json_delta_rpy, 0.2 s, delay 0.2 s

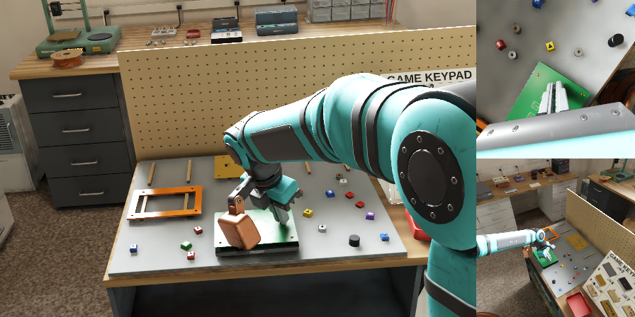R 719 -116 794, 12 -31 -94, -93 -37 0, 5. Base. Camera -30 287 1412, 81 -34 -49, -42 -91 -6

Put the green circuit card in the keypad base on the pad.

{"arm": {"position": {"x": 0.2, "y": -0.1, "z": -3.9}, "grip": 0.00}}
